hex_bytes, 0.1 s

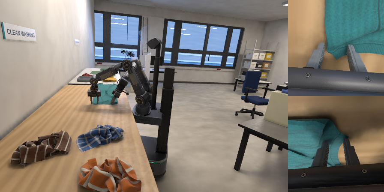R -269 497 1439, -45 89 -9, 21 0 -98, 28. L -423 498 1411, -4 98 20, 98 0 21, 42. Base. Camera 1318, 2 28 96, 100 -7 0

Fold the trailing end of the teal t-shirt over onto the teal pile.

809800814800800800BFB7FC8018118008008009D9800800800
